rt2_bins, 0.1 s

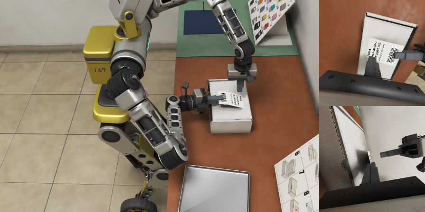R 395 -23 113, 94 30 -14, 14 1 99, 0. L 475 2 148, 0 0 -100, -100 -2 0, 0. Base. Camera 298 -1066 1221, -11 67 -74, 99 8 -7

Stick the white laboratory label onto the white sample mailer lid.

0 127 128 126 127 139 128 254 128 128 128 128 128 128 254 128 128 128
